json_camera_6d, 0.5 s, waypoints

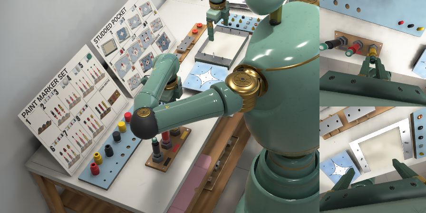R 251 -323 2073, 11 71 69, 58 -62 53, 110. L 44 10 1774, 11 72 69, 43 -66 61, 17. Base. Camera 1379, -11 -71 -69
{"right": {"position": [0.251, -0.323, 2.073], "rotation": [-0.808, -0.341, 0.481, 0.578, -0.616, 0.534], "gripper": 0.110}, "left": {"position": [0.044, 0.010, 1.774], "rotation": [-0.894, -0.230, 0.385, 0.434, -0.660, 0.614], "gripper": 0.017}, "base": [0.000, 0.000, 0.000]}

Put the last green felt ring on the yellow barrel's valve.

{"right": {"position": [0.251, -0.323, 2.073], "rotation": [-0.808, -0.341, 0.481, 0.578, -0.616, 0.534], "gripper": 0.110}, "left": {"position": [0.045, 0.015, 1.779], "rotation": [-0.894, -0.231, 0.383, 0.434, -0.660, 0.614], "gripper": 0.000}, "base": [0.000, 0.000, 0.000]}
